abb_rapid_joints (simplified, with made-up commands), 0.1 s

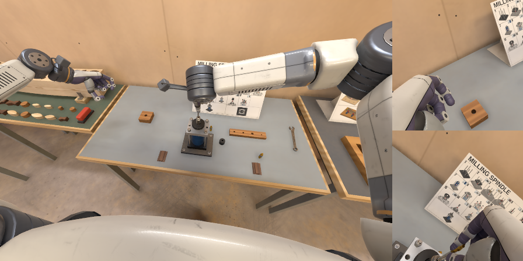R joints 106 12 -105 106 60 -79 101, 530 52 266, 7 1 -100, 100 0 7, 0, tips 15 39 125, 16 55 126, 6 44 67, -10 41 60, -22 40 54. L joints 83 77 -83 80 117 -56 -9, 570 454 257, -7 -39 -92, -99 17 0, 30, tips 16 -16 107, 16 -78 108, 6 -43 74, -10 -40 66, -22 -39 59. Torso joints 704. Camera 124 10 648, 61 8 -79, 13 -99 0
T_ROB_R: MoveAbsJ [105.9,11.6,-104.9,105.8,60.1,-78.9,100.8], v10, fine, tool0;
T_ROB_R: g_MoveTo 0.0;
T_ROB_R: Set_thumb [15.4,38.8,124.7];
T_ROB_R: Set_index [16.0,55.3,126.3];
T_ROB_R: Set_middle [6.4,43.7,67.1];
T_ROB_R: Set_ring [-9.7,41.3,59.6];
T_ROB_R: Set_little [-21.6,39.9,54.2];
T_ROB_L: MoveAbsJ [82.7,77.5,-83.2,79.8,116.6,-55.9,-8.8], v10, fine, tool0;
T_ROB_L: g_MoveTo 29.7;
T_ROB_L: Set_thumb [16.3,-16.1,106.8];
T_ROB_L: Set_index [16.1,-78.3,108.0];
T_ROB_L: Set_middle [5.9,-43.4,74.5];
T_ROB_L: Set_ring [-10.0,-40.3,66.0];
T_ROB_L: Set_little [-21.5,-38.7,59.2];
Set_torso [704.3];

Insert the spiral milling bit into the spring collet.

T_ROB_R: MoveAbsJ [105.4,11.7,-105.5,106.5,58.5,-78.8,101.9], v30, fine, tool0;
T_ROB_R: Set_thumb [15.9,45.2,122.7];
T_ROB_R: Set_index [17.0,49.0,124.2];
T_ROB_R: Set_middle [6.4,43.7,67.2];
T_ROB_R: Set_ring [-9.8,41.3,59.7];
T_ROB_R: Set_little [-21.3,39.9,54.3];
T_ROB_L: MoveAbsJ [82.6,77.5,-83.2,79.7,116.7,-55.9,-8.8], v10, fine, tool0;
T_ROB_L: g_MoveTo 29.6;
T_ROB_L: Set_thumb [15.9,-15.4,106.8];
T_ROB_L: Set_index [15.6,-77.7,108.2];
T_ROB_L: Set_middle [5.8,-43.4,74.4];
T_ROB_L: Set_ring [-10.1,-40.3,66.1];
T_ROB_L: Set_little [-21.5,-38.7,59.1];
